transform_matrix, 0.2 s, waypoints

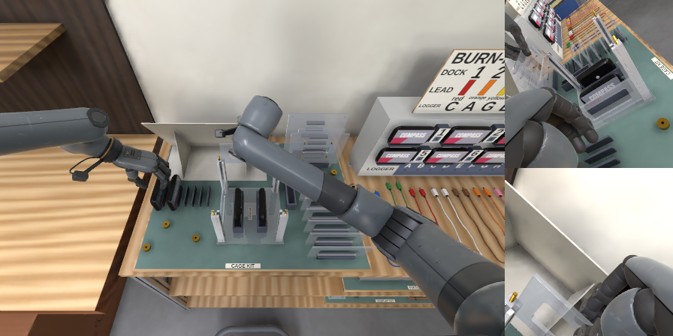R 613 13 275, 3 3 -100, 99 14 3, 1, tips 17 37 124, 24 55 126, 6 54 124, -13 50 121. L 516 285 212, -1 0 -100, -16 99 0, 33, tips 16 -22 124, 26 -72 125, 6 -71 125, -15 -72 121. Base. Head -1 52. Camera 126 -1 775, 62 -1 -78, -1 -100 0
right matrix: -0.139 0.990 0.031 0.613 0.990 0.138 0.028 0.013 0.023 0.034 -0.999 0.275; gripper: 0.001; thumb: 0.017 0.037 0.124; index: 0.024 0.055 0.126; middle: 0.006 0.054 0.124; ring: -0.013 0.050 0.121
left matrix: -0.987 -0.161 -0.012 0.516 -0.161 0.987 0.000 0.285 0.011 0.002 -1.000 0.212; gripper: 0.033; thumb: 0.016 -0.022 0.124; index: 0.026 -0.072 0.125; middle: 0.006 -0.071 0.125; ring: -0.015 -0.072 0.121
base: 0.000 0.000 0.000
head: -0.011 0.900

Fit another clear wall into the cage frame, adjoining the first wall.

right matrix: -0.138 0.990 0.029 0.613 0.990 0.137 0.027 0.013 0.023 0.032 -0.999 0.246; gripper: 0.000; thumb: 0.020 0.059 0.115; index: 0.023 0.040 0.120; middle: 0.006 0.053 0.124; ring: -0.013 0.046 0.119
left matrix: -0.987 -0.161 -0.011 0.516 -0.161 0.987 0.000 0.285 0.011 0.002 -1.000 0.212; middle: 0.006 -0.072 0.125
